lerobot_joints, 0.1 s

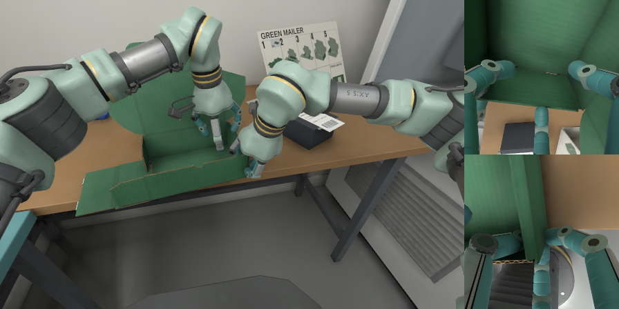R joints 99 38 -86 115 -126 99 -14, 506 -120 35, 30 16 -94, -45 -85 -29, 6, tips 0 -13 144, 10 5 144, -7 5 143. L joints 102 2 -82 63 -122 113 80, 580 -63 87, 11 -14 -98, 59 81 -5, 67, tips 0 41 147, 35 -20 147, -37 -21 146. Torso joints 174. Base. Camera 110 -15 401, 77 -13 -62, -17 -99 0
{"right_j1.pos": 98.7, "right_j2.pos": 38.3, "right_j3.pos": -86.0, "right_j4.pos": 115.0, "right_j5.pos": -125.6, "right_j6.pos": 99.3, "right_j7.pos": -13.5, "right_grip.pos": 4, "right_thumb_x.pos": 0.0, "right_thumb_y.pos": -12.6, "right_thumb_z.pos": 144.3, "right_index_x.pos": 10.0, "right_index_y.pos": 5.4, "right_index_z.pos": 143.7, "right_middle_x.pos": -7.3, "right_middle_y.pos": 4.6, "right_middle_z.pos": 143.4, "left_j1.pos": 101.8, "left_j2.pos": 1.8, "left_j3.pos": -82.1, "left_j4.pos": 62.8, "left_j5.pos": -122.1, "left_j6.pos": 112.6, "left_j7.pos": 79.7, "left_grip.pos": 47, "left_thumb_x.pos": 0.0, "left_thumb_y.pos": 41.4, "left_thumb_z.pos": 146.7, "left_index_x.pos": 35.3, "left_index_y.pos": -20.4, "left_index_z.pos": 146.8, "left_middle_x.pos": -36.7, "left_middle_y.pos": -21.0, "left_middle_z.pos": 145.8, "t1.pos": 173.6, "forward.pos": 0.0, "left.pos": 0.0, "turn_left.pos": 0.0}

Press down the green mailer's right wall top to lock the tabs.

{"right_j1.pos": 98.5, "right_j2.pos": 38.3, "right_j3.pos": -86.0, "right_j4.pos": 114.8, "right_j5.pos": -125.7, "right_j6.pos": 99.1, "right_j7.pos": -13.5, "right_grip.pos": 0, "right_thumb_x.pos": 1.0, "right_thumb_y.pos": -3.1, "right_thumb_z.pos": 139.3, "right_index_x.pos": -1.2, "right_index_y.pos": -1.3, "right_index_z.pos": 137.3, "right_middle_x.pos": -2.5, "right_middle_y.pos": 0.7, "right_middle_z.pos": 140.9, "left_j1.pos": 100.5, "left_j2.pos": 2.1, "left_j3.pos": -82.5, "left_j4.pos": 63.6, "left_j5.pos": -122.5, "left_j6.pos": 111.9, "left_j7.pos": 80.3, "left_grip.pos": 47, "left_thumb_x.pos": 0.0, "left_thumb_y.pos": 41.4, "left_thumb_z.pos": 146.3, "left_index_x.pos": 35.3, "left_index_y.pos": -20.5, "left_index_z.pos": 146.5, "left_middle_x.pos": -35.6, "left_middle_y.pos": -20.5, "left_middle_z.pos": 146.7, "t1.pos": 173.4, "forward.pos": -0.1, "left.pos": 0.0, "turn_left.pos": 0.0}
